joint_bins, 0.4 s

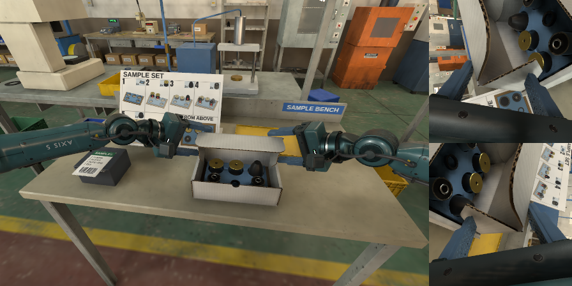R joints 82 55 -90 105 -89 22 -105, 562 -108 171, 54 71 -45, 18 43 89, 74. L joints 82 54 -90 103 -82 22 -112, 564 105 170, 52 -73 -45, -16 43 -89, 74. Torso joints 364. Base. Head 7 36. Camera 117 11 489, 81 10 -58, 12 -99 0

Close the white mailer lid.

124 132 124 136 101 117 144 171 126 131 122 136 107 114 139 171 128 128 128 128 128 128
